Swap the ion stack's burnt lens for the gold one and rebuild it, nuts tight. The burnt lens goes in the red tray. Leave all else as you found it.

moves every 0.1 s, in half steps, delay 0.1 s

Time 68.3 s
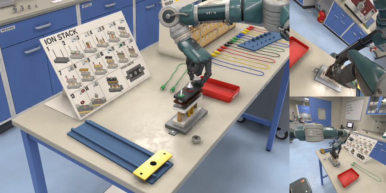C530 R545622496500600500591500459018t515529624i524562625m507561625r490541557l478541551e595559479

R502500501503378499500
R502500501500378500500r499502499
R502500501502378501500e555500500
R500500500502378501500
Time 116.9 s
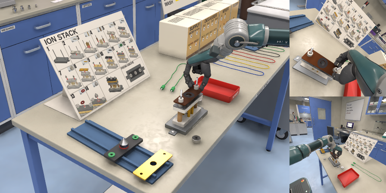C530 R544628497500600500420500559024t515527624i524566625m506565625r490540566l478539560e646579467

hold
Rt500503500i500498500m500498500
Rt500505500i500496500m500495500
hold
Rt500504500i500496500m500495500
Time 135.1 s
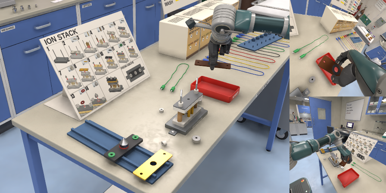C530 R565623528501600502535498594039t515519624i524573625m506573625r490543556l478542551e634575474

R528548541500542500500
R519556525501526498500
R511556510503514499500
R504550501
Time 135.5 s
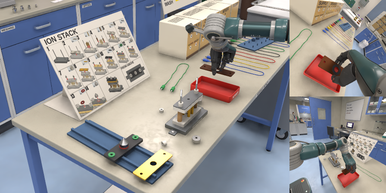C530 R571635536502600502559498581039t514519624i524573625m506574625r490543556l478542551e629576476

R501532498
R501514496500500500500
hold
hold
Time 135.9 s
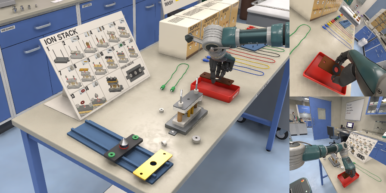C530 R571641536502600502560497580039t514519624i524573625m506574625r490543556l478542551e628577476

R501496498
R501506498
R499526496500496500500
R499540496
R499542496
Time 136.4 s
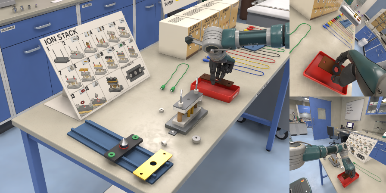C530 R571645536502600502559497581039t514519624i524573625m506574625r490543556l478542551e627577476

R499536497
R501526498
R503514497
hold
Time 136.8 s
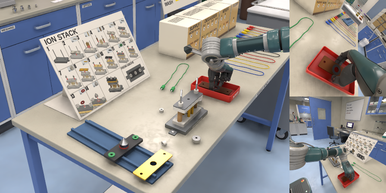C530 R571653536502600502559497581039t514519624i524573625m506573625r490543556l478542551e626578477

R501500496t502517496m500492498
hold
hold
Rt501509499i500495499m500496499
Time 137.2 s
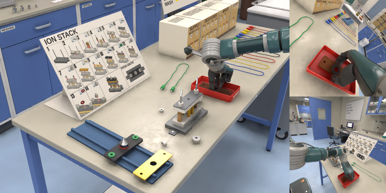C530 R571653536502600502559497581039t515520624i524573625m506573625r490543556l478542551e626578477

Rt499500500i500499500m499500500
Rt500499500i500501500m500501500
Rt500498500i500502500m500502500
Rt500497500i500502500m500503500
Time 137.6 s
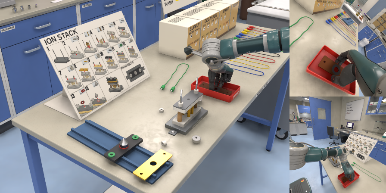C530 R571653536502600502559497581041t514519624i524575625m506573626r490543556l478542551e626578477

Rt500496500i500502500m500504500
Rm500505500
Rt500495500m500506500
Rt500494499m500507499
Rt500493499
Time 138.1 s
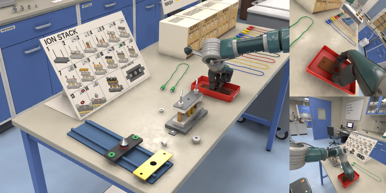C530 R571653536502600502559497581042t515519625i524577625m506574625r490543556l478542551e626578477

Rm500508500
Rt499491500m500509500
Rt499491500
Rt499490500m500510501
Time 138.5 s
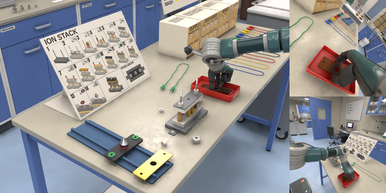C530 R571652536502600502559497581043t515519624i524577625m506574624r490543556l478542551e626578477

Rt499490500
Rt500489500m500511501
Rt500488500m500511501
Rt500487500m500512501
R501488498m500513502
R501462496t500486500
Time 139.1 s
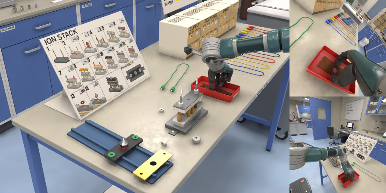C530 R571652536502600502559497581044t514518624i524577625m506575624r490543556l478542551e626578477

R501432496t500488500m501512501
R500412494500498500500t500497500m501503500r500497510l501497509
R494402481500492500500t501513500i500497500m500492499r500497509l501497508
R485398463500486500500t501521499i499494499m500487498r500499504l500499504
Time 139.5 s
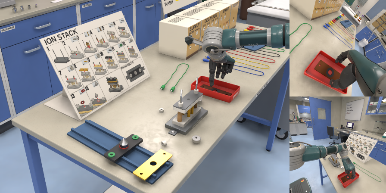C530 R571638535502600502558497581060t514507624i524577625m507586626r490541562l479540556e630576475

R476396445502480501500t500504500i500501500m500498499r500500502l500500502
R466398432500474500500t500499500m500500501
R458414418500466500500t500495501m500500501
R451436403501460498500r500500501
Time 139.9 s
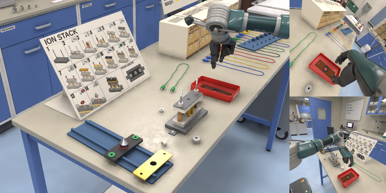C530 R564616524501600503544497590046t515517624i524577625m506580625r490540565l479539559e633575474

R446462393501456498500
R441484387500454500500
R440496385498452499500
R441500383498452499500
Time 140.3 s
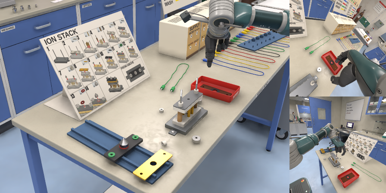C530 R552609502500600504513496599047t515516625i524577625m506578625r490540566l479539559e631574475

R439502382498452499500
R439502382498452499500
R439502382498452499500
R439500382499452502500
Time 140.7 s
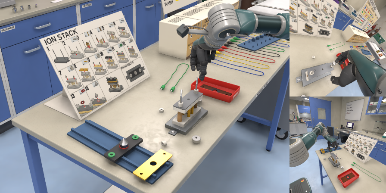C530 R539609477500600503478497597047t515516625i524577625m506578625r490540566l479539559e621574478

R441500383499452502500
R441504383498452499500
R442518390498456499500
R447542400500460500500
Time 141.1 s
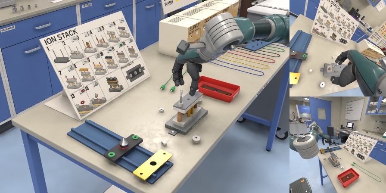C530 R526610453499600503446497584047t515516625i524577625m506578625r490540566l479539559e603575481

R456570413500464500500
R464594426499470502500
R472592444499478502500e461496497
R480574459499484502500
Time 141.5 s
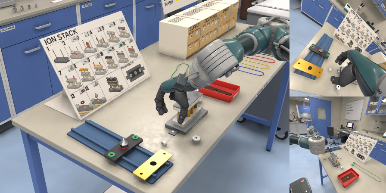C530 R517627436498600502427497568047t515516625i524577625m506578625r490540566l479539559e589579480

R489542475499490502500
R498520487
hold
R501500498
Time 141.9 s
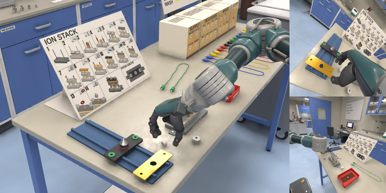C530 R515634432498600502423497563047t515516625i524577625m506578625r490540566l479539559e587579480

hold
R494508494499500497500t500496500i500504500m500504500
R480522485497500495500
R468536476
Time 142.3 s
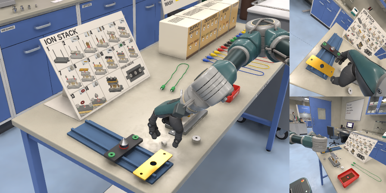C530 R513637431499600501423499564052t515513625i524580625m506581626r490540566l479539559e584580479

R460548469499500497500
R465550471
R481544481
R494536492
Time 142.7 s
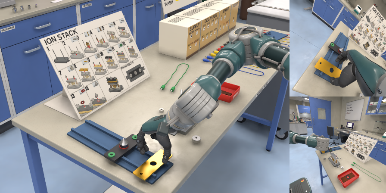C530 R506647426501600500423501563054t515512625i524581625m507582625r490540566l479539559e574586476

R499530496
R499524496
R501516498
R501508498
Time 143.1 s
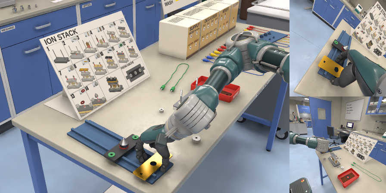C530 R506652426500600500423500563054t515512625i524581625m507582625r490540566l479539559e573589476

R501504498
hold
hold
R503498497501500503500
R503494497503500505500
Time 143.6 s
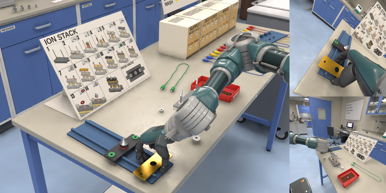C530 R505652426500600500423500563054t515512625i524581625m506581625r490540566l479539559e574589476

hold
R501496496
hold
hold
R501498498t500504500i500497500m500497500
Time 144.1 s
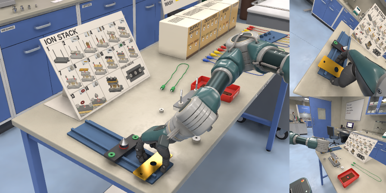C530 R506652426498600501423497564054t515512625i524581625m506582625r490540566l479539559e574589476

Rt500506500i500492500m500491500
Ri500495500m500493500
Rt500504500i500495500m500495500
Rt500501500i500499500m500499500
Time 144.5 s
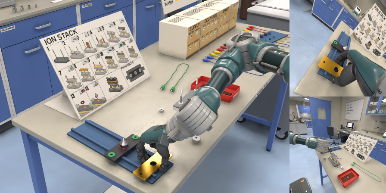C530 R506652426498600501423497563043t515517625i524574625m506574626r490540566l479539559e574589476

Rt500507499i500497500m500497499r500500499l500500499
Rt501514497i499494499m500494498r500500497l501500497
Rt501517496i499492498m500492497
Rr500500497l501501497
Rt501517497i499490499m499490498r500500497
Ri499491499r500500497l500500498
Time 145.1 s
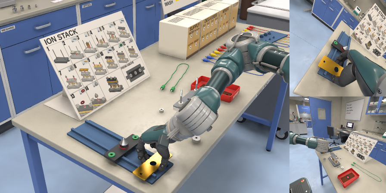C530 R506652426498600501423498563039t515519624i523573625m507573625r490540562l479540555e574589476

Rr500500497l500500498
hold
Rr500501497l500501498
R501494496
R501488496
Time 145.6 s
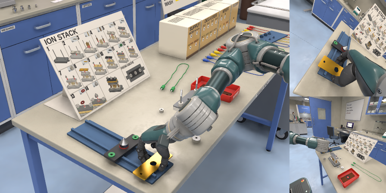C530 R506652426498600501423497563039t515519624i523573626m506573625r490541558l479540553e574589476

R501474498r500501499l500501499
R501460498
R504440501
R508428509r499501499
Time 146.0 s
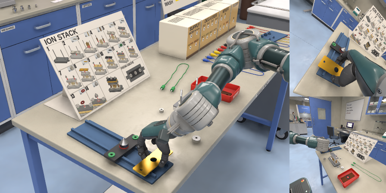C530 R506645426498600501423498564039t515519624i523573626m506573626r490542557l478542552e574585476

R515426524503498499500
R522430541
R533430560500496500500
R541428573500494500500
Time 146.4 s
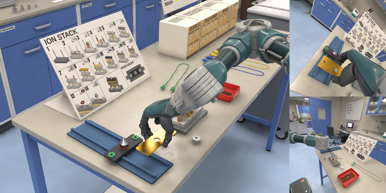C530 R509630433498600502422497563039t515519624i523573626m506572625r490542556l478542551e587577480

R546430583500494500500
R546436589500496500500
R548452596500496500500
R553466600
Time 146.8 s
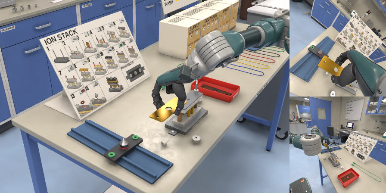C530 R519617451498600501420498560039t515519624i523573626m506572625r490542556l478542551e614574480

R554482603
R554492603
R548496594502500501500
R543496580
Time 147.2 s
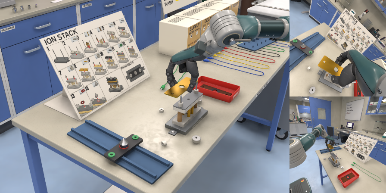C530 R530614474498600501419498559039t515519624i523573626m506573626r490542556l478542551e634575473

R531502557
R521506539t500518496r500501499
R512516521
R506524508
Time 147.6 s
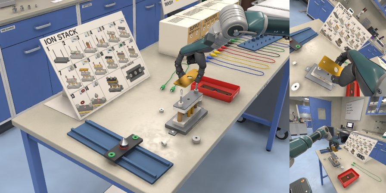C530 R536615486498600502419497559039t515519624i523573626m506573626r490543556l478542551e640575470

R503518499
hold
hold
hold
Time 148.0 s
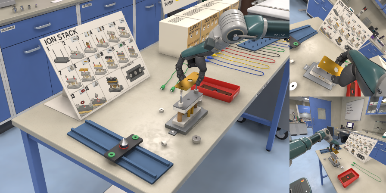C530 R537618486498600502419497559039t514519624i523573626m506573626r490543556l478542551e641575470

hold
R499504496
R497508495
R497510495
R499508496
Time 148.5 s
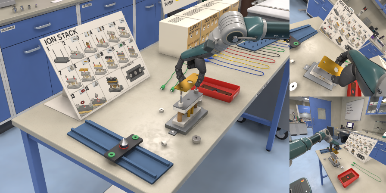C530 R536620486498600502419497559039t514519624i523573626m506573626r490543556l478542551e640575470

R501506496
hold
hold
hold
R501504496e502506501
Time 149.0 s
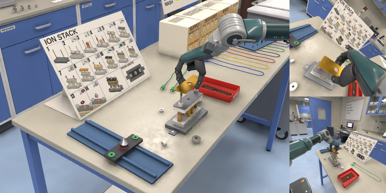C530 R536621486498600502419497559039t514519624i523573626m506573626r490543556l478542551e640575470

R501512496e502506501
R501520498e503504499
R501524498e502500501
R501530496e503500499
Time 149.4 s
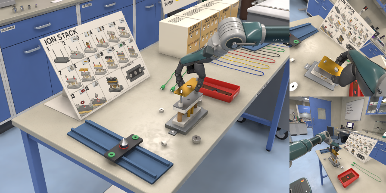C530 R536625486498600502419497559039t514519624i523573626m506573626r490543556l478542551e640576470

R501532496e502500501
R501528496e503500499
R499520497e500500500
R499508497e500500500
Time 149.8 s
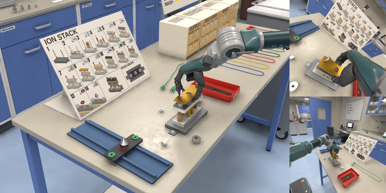C530 R536631486498600502419497559039t514519624i523573626m506573626r490543556l478542551e640576470

Re503500499
R501498496
Rt502517497m500491497
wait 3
R501498496497500497500t501509499i500495499m500495499
Rt499500500i500500501m500500501
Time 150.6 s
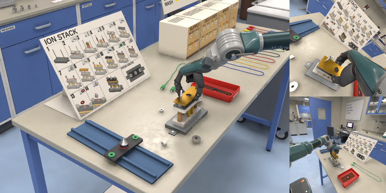C530 R537632486498600502419498559039t514519624i523573626m506573626r490543556l478542551e640576471

R499498497497500497500t500499500i500501500m500501500
R499494497t500499500i500502500m500502500
R501472496t500498499i500502499m500502499
R501446496t500498500i500503500m500503500
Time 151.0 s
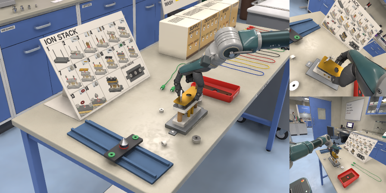C530 R536631486500600499419501559044t514516624i523575626m506575626r490543556l478542551e639576471

R503428497i500504500m500504500r500499502l500499501
R499424496t501499500r500498504
R492438485500504500500t501500500i500501500r500497505l501498505
R484460467500510500500r500499506l500499504
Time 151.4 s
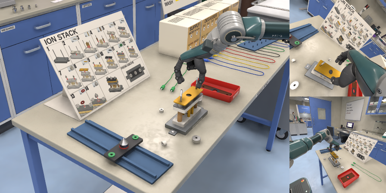C530 R536616486500600500419500559049t514515624i523579626m506579626r490541559l478541552e638575472

R467482440501518498500m500500499l500499503
R452496416501526498500t500501500r500501503l500500502e422492531
R442506398500532500500r500500502
R441510393500534500500r500500502l501500502
